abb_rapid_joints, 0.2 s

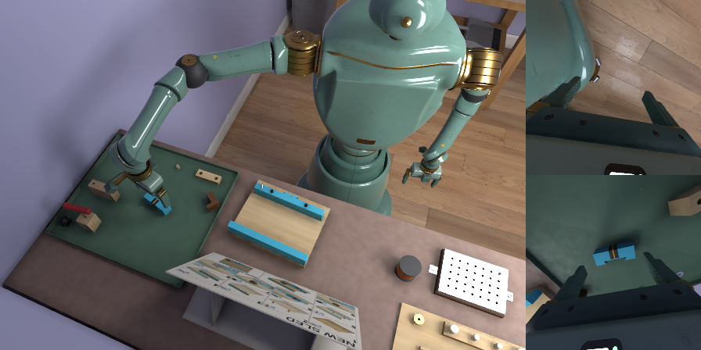R joints 109 72 -103 61 127 -103 48, 493 -616 900, 0 0 -100, -46 -89 0, 100. L joints -31 23 -21 77 12 -34 36, 21 302 416, 0 0 -100, 0 100 0, 110. Torso joints 244. Base. Camera 975 -176 1871, -52 -12 -85, -17 99 -3
T_ROB_R: MoveAbsJ [108.8,72.0,-103.2,61.0,127.1,-103.0,47.8], vmax, fine, tool0;
T_ROB_R: g_MoveTo 99.9;
T_ROB_L: MoveAbsJ [-30.5,23.1,-20.9,76.7,12.2,-34.3,36.5], vmax, fine, tool0;
T_ROB_L: g_MoveTo 110.0;
Set_torso [244.4];
Set_base [0.0,0.0,0.0];

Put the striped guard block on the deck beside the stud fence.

T_ROB_R: MoveAbsJ [105.3,71.8,-102.8,59.7,126.2,-98.3,44.5], vmax, fine, tool0;
Set_base [-0.1,0.2,0.0];
